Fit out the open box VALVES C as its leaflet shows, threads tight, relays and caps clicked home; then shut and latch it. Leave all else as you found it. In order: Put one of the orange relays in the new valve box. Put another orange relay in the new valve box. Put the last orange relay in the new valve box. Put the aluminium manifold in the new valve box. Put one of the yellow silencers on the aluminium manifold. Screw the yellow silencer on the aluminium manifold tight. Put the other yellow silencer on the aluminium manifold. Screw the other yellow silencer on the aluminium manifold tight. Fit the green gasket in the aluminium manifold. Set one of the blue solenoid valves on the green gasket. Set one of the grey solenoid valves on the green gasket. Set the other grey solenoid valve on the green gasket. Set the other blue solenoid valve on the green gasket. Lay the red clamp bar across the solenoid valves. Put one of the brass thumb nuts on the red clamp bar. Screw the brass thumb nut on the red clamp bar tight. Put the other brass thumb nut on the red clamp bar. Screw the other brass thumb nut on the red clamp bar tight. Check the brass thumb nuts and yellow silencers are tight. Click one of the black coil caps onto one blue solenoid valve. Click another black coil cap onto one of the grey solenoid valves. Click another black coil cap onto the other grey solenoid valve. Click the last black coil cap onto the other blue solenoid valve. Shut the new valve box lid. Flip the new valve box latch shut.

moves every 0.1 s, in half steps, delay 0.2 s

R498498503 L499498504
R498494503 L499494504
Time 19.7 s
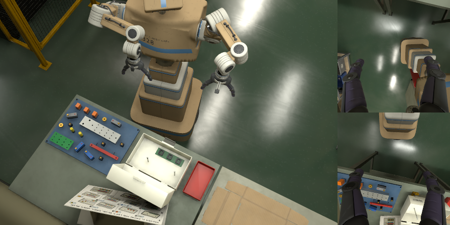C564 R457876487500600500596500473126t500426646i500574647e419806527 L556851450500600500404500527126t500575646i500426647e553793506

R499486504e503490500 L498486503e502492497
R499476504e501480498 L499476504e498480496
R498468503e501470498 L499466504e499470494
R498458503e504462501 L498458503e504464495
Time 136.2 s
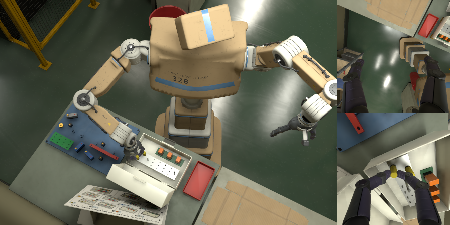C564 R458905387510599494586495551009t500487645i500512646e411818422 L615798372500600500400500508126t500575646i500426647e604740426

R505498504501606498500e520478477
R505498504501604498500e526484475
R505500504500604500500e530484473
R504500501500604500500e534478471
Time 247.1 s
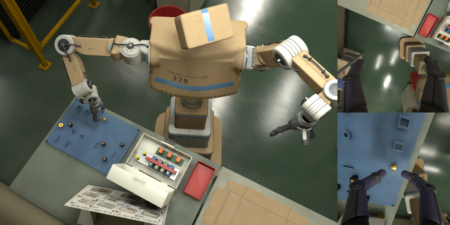C564 R405909447500600500532500595033t500475646i500524646e387807486 L615798372500600500400500508126t500575646i500426647e604741426

R391498485
R391496485
R390496487
R391496488
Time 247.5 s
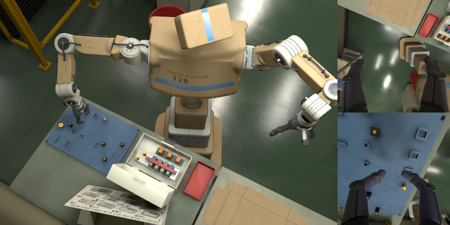C564 R382910444501600500532499595033t500475646i500524646e387806487 L615798372500600500400500508126t500575646i500426647e604741426

R400496487
R408496489
R432496491
R456498495
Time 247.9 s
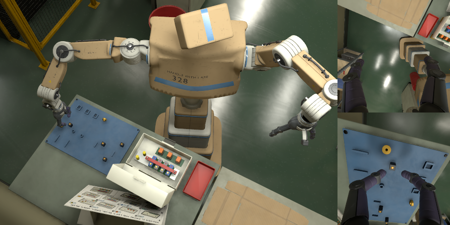C564 R359910441502600500532500595033t500475646i500524646e386807477 L615798372500600500400500508126t500575646i500426647e604741426

R480498500
R496496502
hold
hold
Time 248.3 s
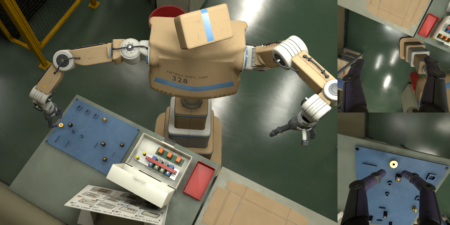C564 R350910439501600500532500595033t500475646i500524646e387810468 L615798372500600500400500508126t500575646i500426647e604741426

R502520501
R502540501
R503544502
R503538502t500505500i500496501
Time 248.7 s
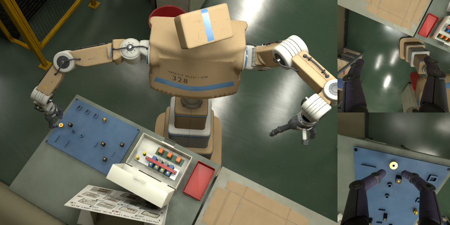C564 R350913439501600500532500595033t500475646i500524646e387810467 L615798372500600500400500508126t500575646i500426647e604741426

R502534504
R502526504499500502500t500506500
R503514502t500506500i500494500
R502502501t500503499i500495498
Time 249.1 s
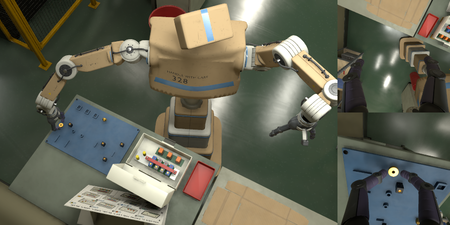C564 R350922440501600500532500595026t500479646i500521647e388815463 L615798372500600500400500508126t500575646i500426647e604741426

Rt500511496i500482494
Rt500517492i500473488
Rt500519492i500473488
Ri500475488
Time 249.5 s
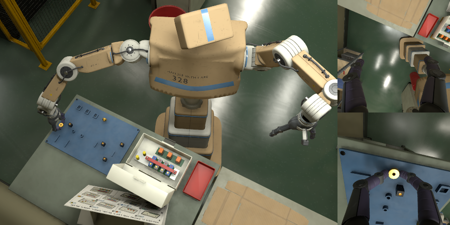C564 R350924439500600500532500595019t500482646i500517646e389817462 L615798372500600500400500508126t500575646i500426647e604741426

Ri500475489
Rt500517493
R504492501t500516493i500476489
R512472497500494500500
R527452490500488500500i500477490
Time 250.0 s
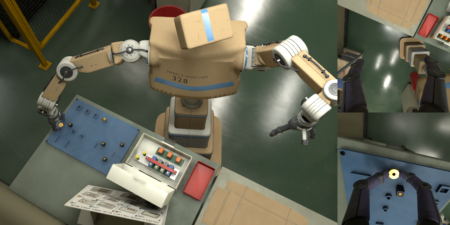C564 R350924439500600500532500595017t500483645i500517646e389817462 L615798372500600500400500508126t500575646i500426647e604741426

R558450476500474500500
R589456462500458500500
R605460454500448500500
R605464454500448500500
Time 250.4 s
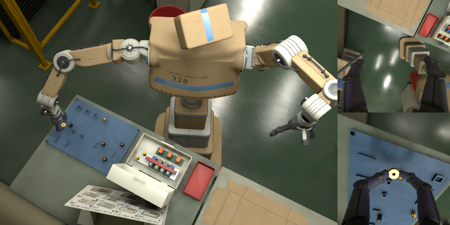C564 R359915435500600500517500599017t500483645i500517646e387811468 L615798372500600500400500508126t500575646i500426647e604741426

R605466454501448498500
R607466451501448498500
R607468451501448498500
R606468452501448498500e504494445
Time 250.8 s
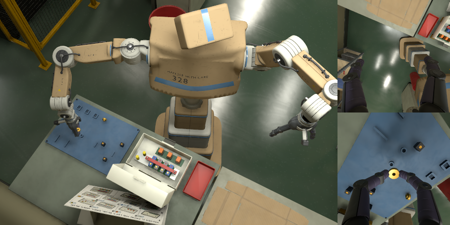C564 R382908424499600500477500597017t500483645i500517646e387808471 L615798372500600500400500508126t500575646i500426647e604741426

R609466452501448498500e509490434
R605466454501448498500e514490428
R608466453501448498500
R608466453501448498500
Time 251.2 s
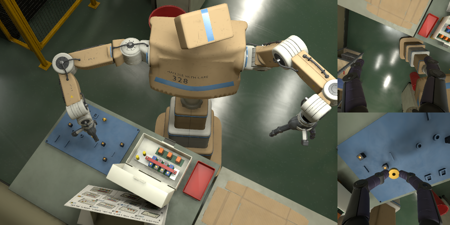C564 R405901414499600499442500581017t500483645i500517646e388807460 L615798372500600500400500508126t500575646i500426647e604741426

R609466452500448497500
R606468452500448497500e550470407
R608470453501448498500e564454398
R606476452500448500500e575466404
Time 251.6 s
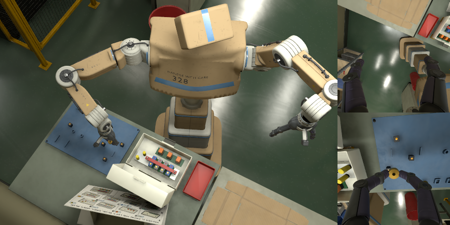C564 R428894403500600499414501552017t500483645i500517646e394805442 L615798372500600500400500508126t500575646i500426647e604741426

R609484452500446500500e582484411
R608490453501446498500e587494421
R609494452500446497500e597496428
R608496453498448499500
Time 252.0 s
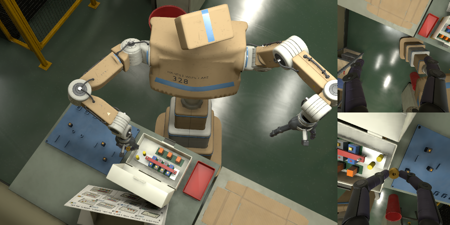C564 R452890392500600500401500513017t500483645i500517646e409798421 L615798372500600500400500508126t500575646i500426647e604741426

R609498452498446499500
R606498452498446499500
R606496452498446499500
R605496454498448499500
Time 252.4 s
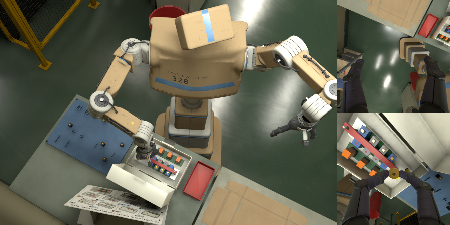C564 R475890381500600501404500472017t500483645i500517646e431797407 L615798372500600500400500508126t500575646i500426647e604741426

R601498456498450499500
R590502460498454499500
R559510475498470499500
R530516487497484500500
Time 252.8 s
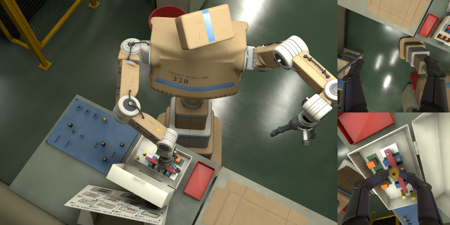C564 R498890370500600501422501438017t500483645i500517646e457797401 L616798372500600500400500508126t500575646i500426647e604741426

R509510494
R497500500497498498500
R495498504
hold
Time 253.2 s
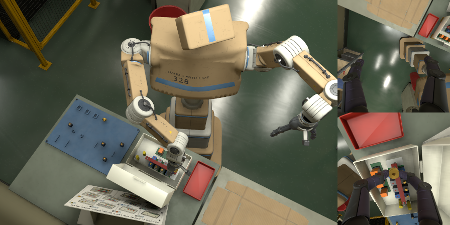C564 R505893367500600501430500429017t500483645i500517646e470800402 L616798372500600500400500508126t500575646i500426647e604740426

hold
hold
R496498505
R494498505
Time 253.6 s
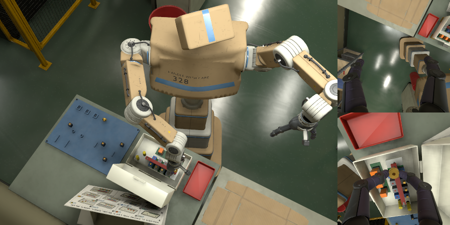C564 R505893367501600500430500429017t500483645i500517646e469800402 L616798372500600500400500508126t500575646i500426647e604741426

R494498505
hold
hold
hold
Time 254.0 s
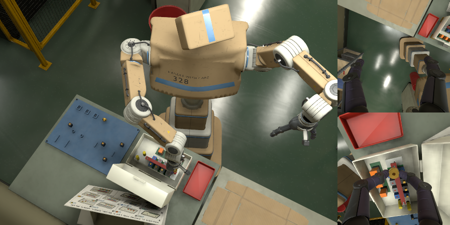C564 R504893367501600500430500429017t500483645i500517646e468800402 L616798372500600500400500508126t500575646i500426647e604741426

R498500503
R496504505499500502500
R496506505497500500500
R496506505497500500500
R496506505497502500500
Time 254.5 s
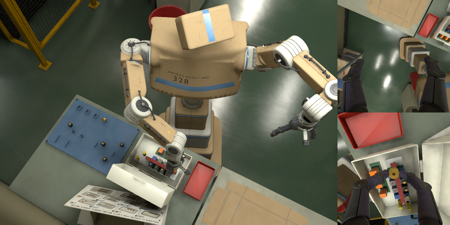C564 R504894367500600499430500429017t500483645i500517646e468800402 L616798372500600500400500508126t500575646i500426647e604741426

R498506506496502499500
R498506503497500500500
R498508503
R498508503
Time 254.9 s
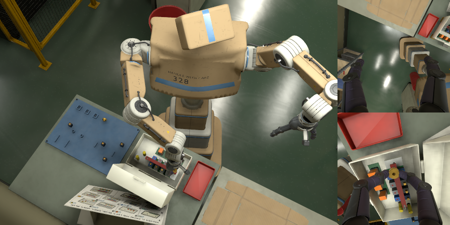C564 R504896368500600497429498429017t500483645i500517646e467801401 L616798372500600500400500508126t500575646i500426647e604741426

R498506503
R498504503
R498504503
R498504503
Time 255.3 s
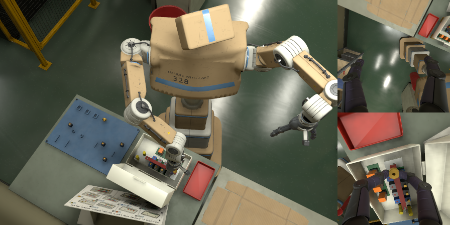C564 R504898367500600497429498429017t500483645i500517646e468803401 L616798372500600500400500508126t500575646i500426647e604741426

R498504503
R496502505
R496500505
R498496503
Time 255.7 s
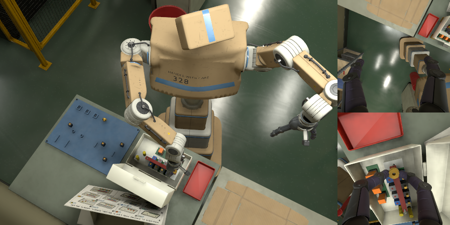C564 R504900367500600497429498429017t500483645i500517646e468804401 L616798372500600500400500508126t500575646i500426647e604741426

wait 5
R496500505500546500500t500519492i500472487
R498500506500594500500t500528485i500460476
R499500504500610500500t500529484i500459474
R499500504499610502500t500530484i500458474
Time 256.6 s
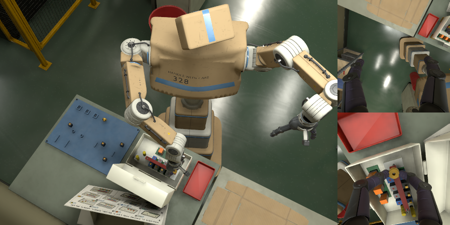C564 R504900367499600497420498440017t500483645i500517646e468804401 L616798372500600500400500508126t500575646i500426647e604741426

R499500504499610502500t500529484e519512504
R499500504500610500500e520504503
R499500504500610500500e519504504
R499500504500610500500
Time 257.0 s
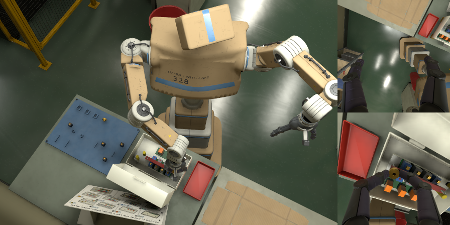C564 R505900367497600498402497520016t500484645i500517646e470808402 L616798372500600500400500508126t500575646i500426647e604741426

R499500504500610500500e515508504
R499500504500612500500
R499498504500610500500e510504503
R498498503500610500500e509498502
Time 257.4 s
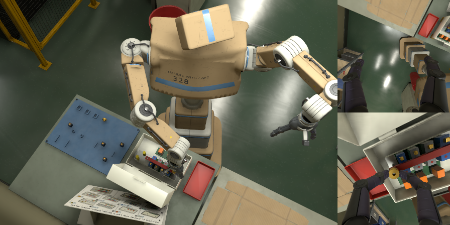C564 R505900367497600501450498586016t500484645i500517646e473809402 L616798372500600500400500508126t500575646i500426647e604741426

R498500503500612500500
R498500503500612500500e504504501
R498498503500610500500
R498498503500612500500e493504502
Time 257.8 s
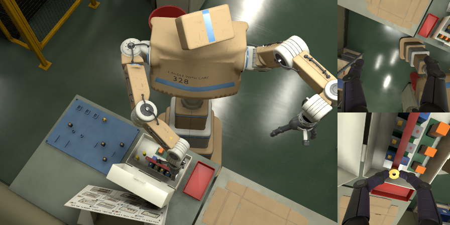C564 R505900367498600503532498595016t500484645i500517646e473810402 L616798372500600500400500508126t500575646i500426647e604741426

R498500503500612497500e486500495
R498498503498608499500e484498498
R498498503500612500500e489500502
R498498503500612500500e494502498
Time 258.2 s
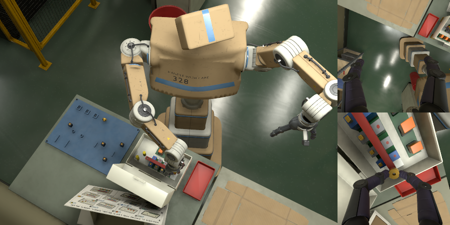C564 R504900367501600503592498540016t500484645i500517646e471810402 L616798372500600500400500508126t500575646i500426647e604741426

R498498503500610500500e489502502
R496500505498614499500e488502499 Le504502495
R496498505498610499500e488502499
R496500505500612497500e494502498
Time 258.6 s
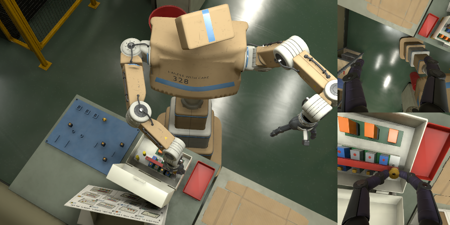C564 R504900367503600501590498457016t500484645i500517646e467810402 L615798372500600500400500508126t500575646i500426647e605741427

R496500505501610498500e500504500 Le504504495
R496500505500604500500t500523489i500467482
R498498503500564500500t500508497i500488496
R498498503500518500500t500499500i500501500
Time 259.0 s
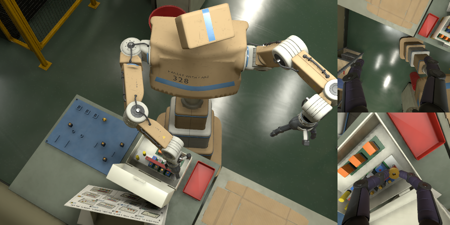C564 R504900367503600498528498404016t500484645i500517646e465810401 L615798372500600500400500508126t500575646i500426647e603740426

R498498503500462503500t500497500i500503500
R500498503502420504500t500495500i500504500
R500496503502426501500t500493500i500506500
R498494503500450500500t500494500
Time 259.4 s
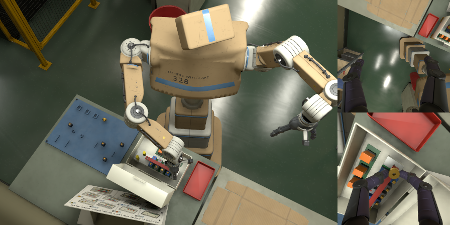C564 R504900367502600498512498401021t500482645i500519646e465811402 L616798372500600500400500508126t500575646i500426647e604741426

R498494503502462501500
R498496503500464503500t500499500i500501500e519490502
R499498504499464502500
R499496504500462500500
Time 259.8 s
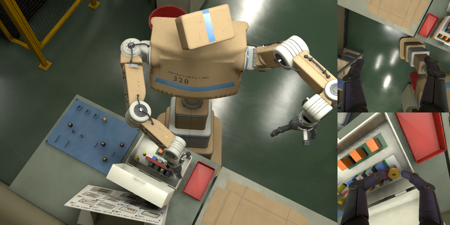C564 R504900367501600500553500415033t500475645i500524646e468809402 L616798372500600500400500508126t500575646i500426647e604741426

R498496503500436500500
R498496503500408500500
R496498505500398500500e513476500
R498498503500396500500
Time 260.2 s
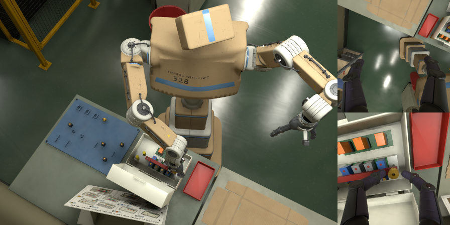C564 R504900367500600500580500440033t500475645i500525646e469806402 L616798372500600500400500508126t500575646i500426647e604740426

R498496503500394500500e510492500
R499496504500394500500e506504499
R496498505500396500500e503506502
R498498503500394500500e504504501
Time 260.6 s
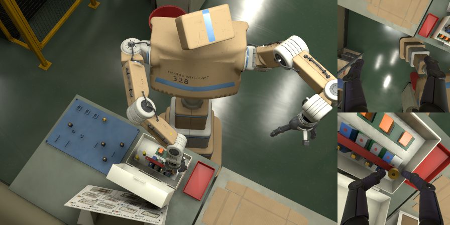C564 R505900367500600500599500515033t500475645i500525646e471802402 L616798372500600500400500508126t500575646i500426647e604740426

R498498503498394499500e502504501 Le505504494
R499496504500394500500e504502501
R496496505500394500500 Le498498493
R496498505500396500500e503506500
